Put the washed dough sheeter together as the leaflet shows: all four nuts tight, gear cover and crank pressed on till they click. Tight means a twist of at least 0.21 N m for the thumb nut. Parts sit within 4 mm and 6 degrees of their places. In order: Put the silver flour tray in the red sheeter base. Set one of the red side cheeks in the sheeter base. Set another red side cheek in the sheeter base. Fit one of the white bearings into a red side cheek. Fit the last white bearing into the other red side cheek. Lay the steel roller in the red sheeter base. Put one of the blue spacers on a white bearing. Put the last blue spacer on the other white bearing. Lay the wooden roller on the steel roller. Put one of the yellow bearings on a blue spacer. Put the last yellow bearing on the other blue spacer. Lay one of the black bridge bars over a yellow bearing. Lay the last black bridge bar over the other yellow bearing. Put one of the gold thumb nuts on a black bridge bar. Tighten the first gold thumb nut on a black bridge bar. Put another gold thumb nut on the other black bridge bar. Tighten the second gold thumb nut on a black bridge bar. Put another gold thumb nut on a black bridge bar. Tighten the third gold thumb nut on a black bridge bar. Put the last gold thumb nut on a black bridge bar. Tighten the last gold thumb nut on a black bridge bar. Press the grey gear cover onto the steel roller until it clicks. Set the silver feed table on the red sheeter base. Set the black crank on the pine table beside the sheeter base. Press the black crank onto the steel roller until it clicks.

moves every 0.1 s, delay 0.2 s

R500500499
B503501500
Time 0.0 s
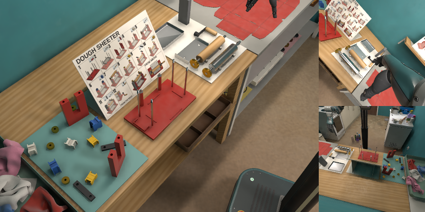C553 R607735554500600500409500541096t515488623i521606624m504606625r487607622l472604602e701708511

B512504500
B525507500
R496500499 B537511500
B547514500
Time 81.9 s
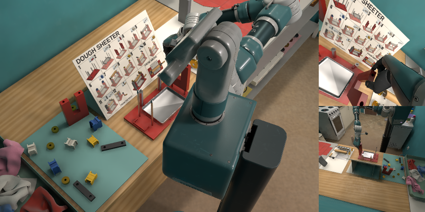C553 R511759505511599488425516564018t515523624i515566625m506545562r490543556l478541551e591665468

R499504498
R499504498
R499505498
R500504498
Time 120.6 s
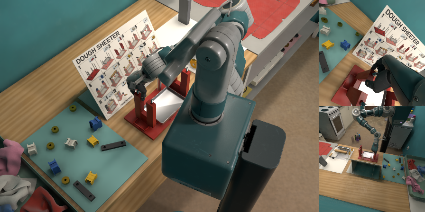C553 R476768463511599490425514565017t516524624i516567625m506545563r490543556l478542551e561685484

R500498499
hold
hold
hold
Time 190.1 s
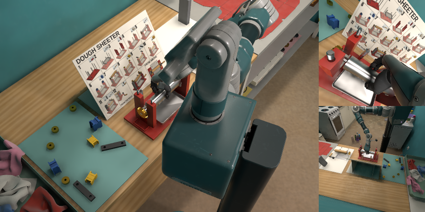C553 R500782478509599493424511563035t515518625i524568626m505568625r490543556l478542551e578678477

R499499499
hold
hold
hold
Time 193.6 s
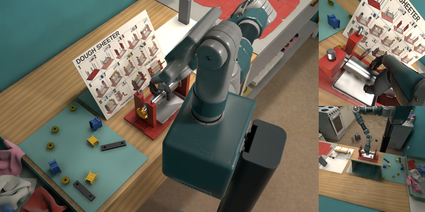C553 R499783478508599493423511563059t515509624i524583625m506583625r490541560l478540554e576679478

Ri499500500
Rr500501502
Rl500500501
hold
hold
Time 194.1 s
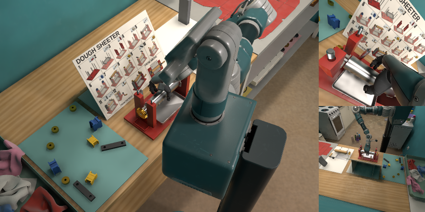C553 R499783478508599493423511563060t515509624i523584625m506584625r490540565l479539559e576679478

R500492498
R499484498
R498475498
R498469498
R498462498
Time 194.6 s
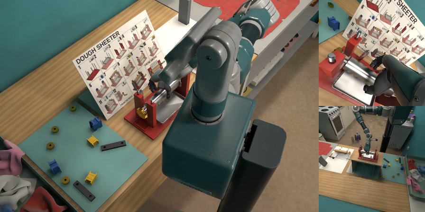C553 R499779478509599493423511563060t515509624i523584625m506584625r490540566l478539559e578678477

R498458499
R498459499
R497464499
R497472499
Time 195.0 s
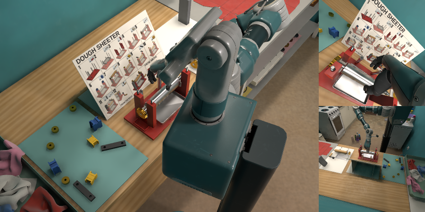C553 R498766477508599493423511563060t515509624i523584625m506584625r490540566l478539559e586676472

R499480500
R500489499
hold
hold
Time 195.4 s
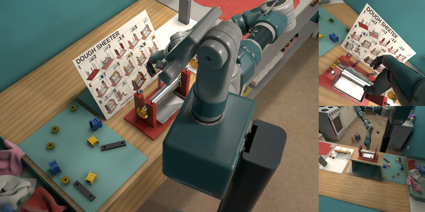C553 R497754478508599493423511563060t515509624i523584625m506584625r490540566l478539559e590674469

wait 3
R500500499
hold
hold
R493498496
R486494492
R477491487
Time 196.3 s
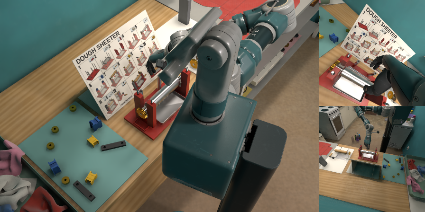C553 R497753478508599493423511563060t515509624i523584625m506584625r490540566l478539559e591674469

R470489482501500500500t500502500i500499500
R461491477504501498500m500499500
R455494474506503497500t500503500i500497500m500498500
R452497473508504496500t500505500m500497500
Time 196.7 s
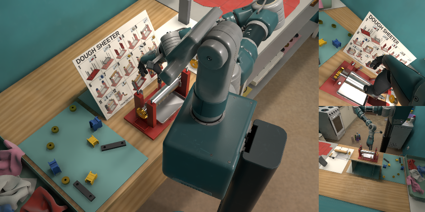C553 R490750473508599494423511563060t515509624i523584625m506584625r490540566l478539559e583676474

R453498474509504495500t500502500
R454500476510503494500t500504500i500498500m500498500
R455503477510503495500t501510499i500494500m500495499r500500498l501500498e417507507
R455508478508503496500t500502500i500499500m500499500r500500501l501500500e423508499
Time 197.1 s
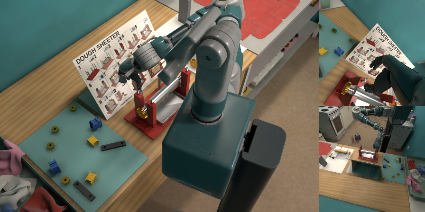C553 R469749463515599505427508568053t515513624i523581625m506581625r490540566l478539559e554680486

R455513480507503497500t500505500i500497500m500496500r500500499l500500499e429511492
R454518482506502497500t499496501i500501501m500500501r500500501l500500501e435514486
R454522484506502497500t500498500e439515481
R455522486506502497500t500497500i501500500e445515478
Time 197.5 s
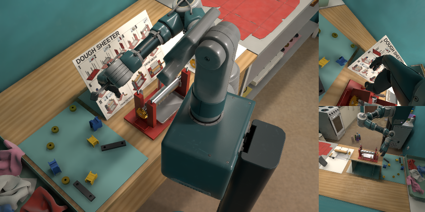C553 R451753455520597515430504572043t515519624i523578625m506577625r490540565l479539558e522683485

R460525488506502498500e452516477
R470529493505501499500
R482535497
R493538502501500500500i499500500
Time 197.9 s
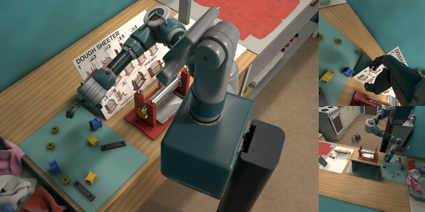C553 R434763450525594522433501574047t515516624i524578625m506578626r490540566l479539559e499689476

R499538503
R501531503e498514494
R501523501e499509496
R501512500
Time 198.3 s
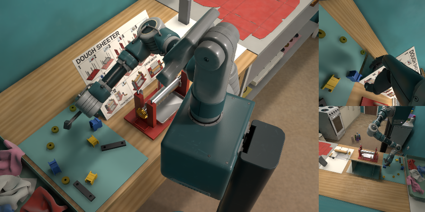C553 R430778451526594523433500574047t515516624i523578625m506578626r490540566l479539559e494698471

hold
hold
hold
R500499499
hold
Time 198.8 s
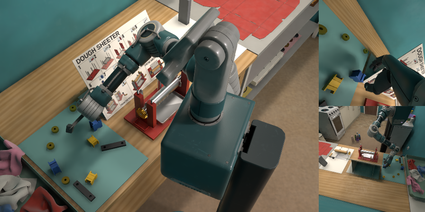C553 R431782451525594523433500574047t515516624i523578625m506578626r490540566l479539559e493700470

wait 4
R501499498
hold
R501499499
hold
hold
hold
R500504497
R500509496
R499514495
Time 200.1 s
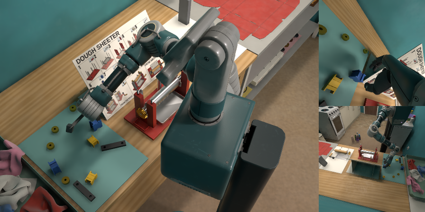C553 R431782451525594523433500574047t515516624i523578625m506578626r490540566l479539559e494700470

R498517496
R499520496
R501520497
R502516498
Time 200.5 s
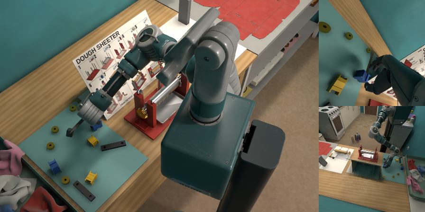C553 R430788450525594523433500574047t515516624i523578625m506578626r490540566l479539559e492703468

R502512498e498504496
R501506498
R501502498
hold
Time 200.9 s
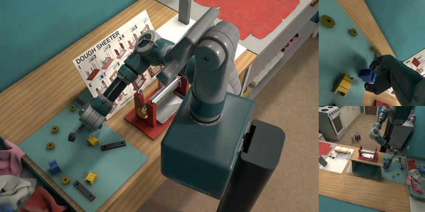C553 R430795450525594523433500574047t515516624i523578625m506578626r490540566l479539559e492707466

hold
Rt500503500i500497500m500497499
Rt500505500i500495500m500494499
Rm500495500
Rt500504500i500495500m500496500
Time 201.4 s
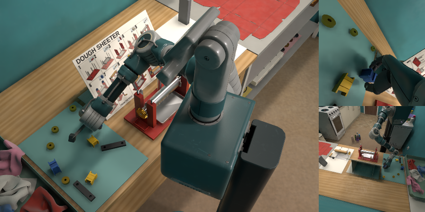C553 R430795450525594523433500574044t515517624i523576625m506576625r490540566l479539559e491707466

Rt500503500i500495500m500496500
Rt500503500i500495500m500495500
Rt500504500i500495500m500495500
Ri500495500m500495500
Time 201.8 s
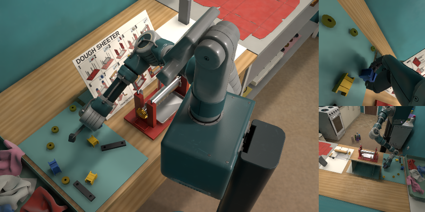C553 R430795450525594523433500574033t515522624i523570625m506570625r490540566l479539559e491707466

Rt500504500i500495500m500495500
Rt500501500i500495500m500495500
Rt500503499i500499499m500499499
Rt501510497i500496498m500497498r500500498l500500499
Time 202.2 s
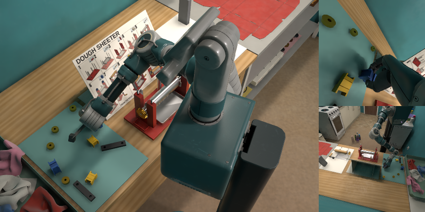C553 R430795450525594523433500574025t515525624i523565626m506565626r490540566l479539559e491707466

Rt501518496i499494498m500495498r500500497l500500497
Rt501517496i499492498m500493497r500500497
Rm500492497r500500497l501500497
Ri499491498r500500497
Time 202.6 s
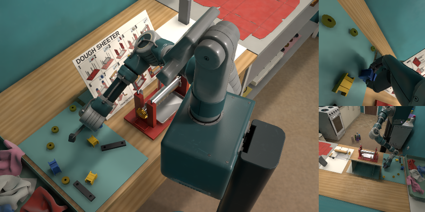C553 R430795450525594523433500574023t515526624i524564625m506565625r490540564l479539558e491707466

Rr500500497l501501498
Rt501516496r500500497l500500498
hold
Rr500501498l500500498
R501495499
R501487499
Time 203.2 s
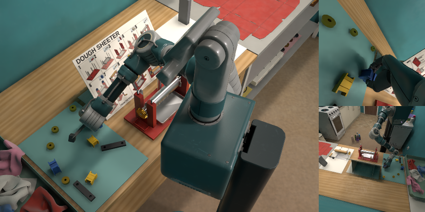C553 R430795450525594523433500574023t515527624i524564626m507565625r490540559l479540553e491707466

R501476500r499501499l500501499
R501465500
R502460500500498500500e506478513
R506461499499494499500t502516496r500501499l500501499e510476515
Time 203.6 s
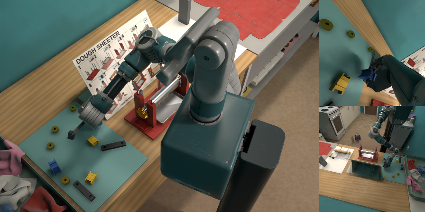C553 R431790450525594523433500574023t515527624i524564626m507565625r490541557l479540552e492705468

R510467499499489499500e516477517
R513473498498484499500
R515478497498482499500
R516479497498481499500
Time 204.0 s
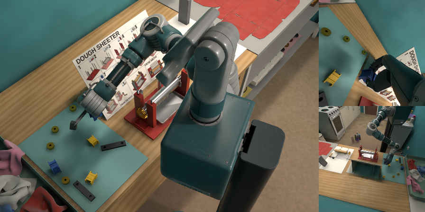C553 R433774450523594524425501566023t516527624i524564626m507564625r490542556l478542551e496696474

R516479497498481499500
R517480497498481499500
R518480498498481499500e532482512
R518481498498481499500
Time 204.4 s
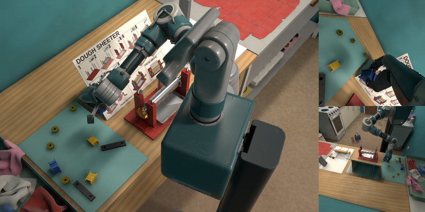C553 R439766450517595527410504544023t516527624i524564626m507564625r490542556l478542551e507689480

R518481498498481499500
R517482497498481499500
R517481497498481499500
R519483498498481499500
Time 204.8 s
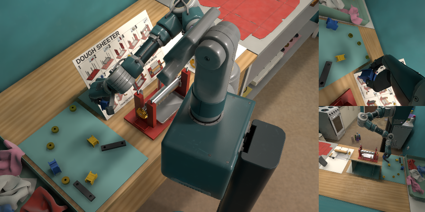C553 R446758449511595529402506519023t516527624i524564626m507564625r490542556l478542551e520683485

R520485499498481499500
R520487500498481498500
R520488501499481497500
R521490501500481497500
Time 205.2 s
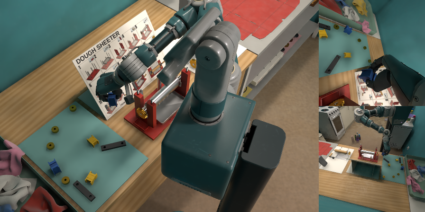C553 R454752449505596528401507492023t516527624i524564626m507564625r490542556l478542551e536678487

R521491501500481497500
R522493502500481496500
R521494502500481496500
R521494502500481497500
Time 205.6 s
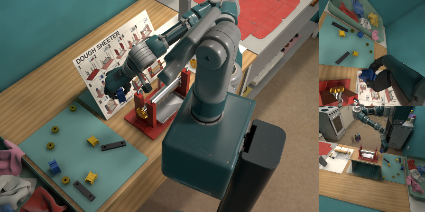C553 R462748451501596529407511466023t516527624i524564626m507564625r490542556l478542551e550676486

R520494502500481497500
R520494502500481496500
R520494502500481496500
R521494502500481496500
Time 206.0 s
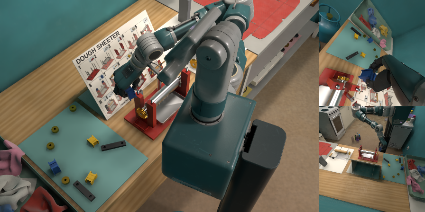C553 R470746452498596529419515443023t516527624i524564626m507564625r490542556l478542551e561676484

R520500502500484497500
R518510503500488498500
R515518503500493499500
R509520503
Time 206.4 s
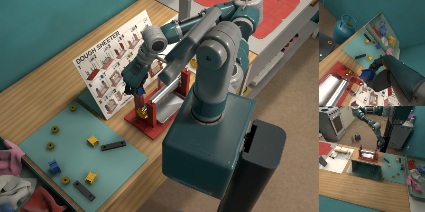C553 R478745454495596528436518425023t516527624i524564626m507564625r490542556l478542551e569677481

R504515502
R501508500
hold
hold
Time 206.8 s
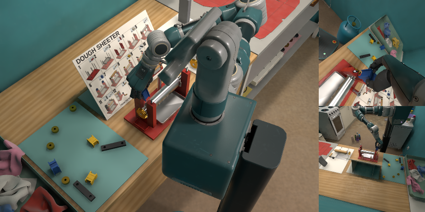C553 R481752455495596527439519423023t516527624i524564626m507564625r490542556l478542551e571678480

R501499498
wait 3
R501501499
R501503499
R502505499499500501500
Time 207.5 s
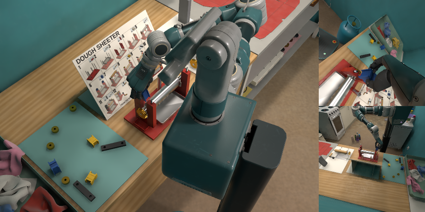C553 R481752455495596527439519423023t516527624i524564626m507564625r490542556l478542551e571678480

R501505499
R501504499
R500503498
R500503498
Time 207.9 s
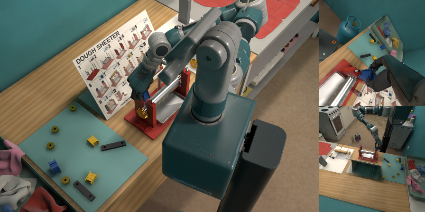C553 R481754456494596526439517423023t516527624i524564626m507564625r490542556l478542551e572678480

R500503499
R501501500
R501500501i498491497r500501499
R501499502
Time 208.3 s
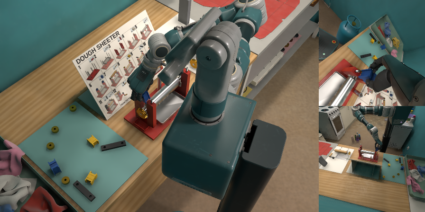C553 R481756456494596526439517423023t516527624i524564626m507564625r490542556l478542551e571678480

R502499501499501503500
R504500500498501507500
R506501500498501509500e523505487
R507500500498501510500
